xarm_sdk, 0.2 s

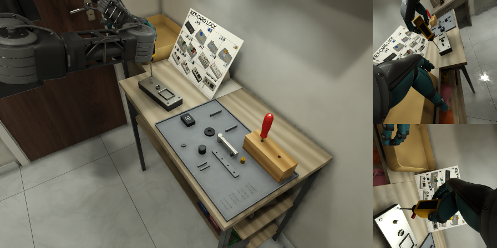R 513 145 219, 24 -46 -85, 87 49 -2, 36, tips 13 19 124, 22 69 125, 5 71 125, -12 71 121. L 454 394 150, 0 0 -100, -42 91 0, 96, tips 15 12 123, 21 -106 124, 4 -106 125, -13 -107 122. Base. Camera 93 -871 783, 37 60 -71, 85 -53 -1
right.set_servo_cartesian([512.7, 144.7, 219.4, -178.7, 31.3, 119.8])
right.set_gripper_position(318)
right.move_thumb(13.1, 19.0, 124.3)
right.move_index(21.9, 69.3, 125.0)
right.move_middle(4.8, 70.5, 124.9)
right.move_ring(-12.4, 71.3, 121.1)
left.set_servo_cartesian([453.7, 394.1, 149.6, -179.8, -0.2, -154.9])
left.set_gripper_position(850)
left.move_thumb(15.1, 12.1, 123.1)
left.move_index(21.1, -105.7, 124.2)
left.move_middle(4.0, -106.2, 125.3)
left.move_ring(-12.5, -106.9, 121.6)
base.move(0.0, 0.0, 0.0)

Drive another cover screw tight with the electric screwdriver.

right.set_servo_cartesian([509.8, 144.0, 214.4, -178.0, 31.1, 120.1])
right.set_gripper_position(183)
right.move_thumb(18.1, 55.0, 112.3)
right.move_index(19.9, 51.3, 120.0)
right.move_middle(5.0, 59.9, 121.5)
right.move_ring(-12.5, 66.0, 119.9)
left.set_servo_cartesian([452.8, 394.3, 149.7, -179.9, -0.2, -154.9])
left.move_thumb(15.0, 12.0, 123.1)
base.move(0.2, 0.0, 0.0)
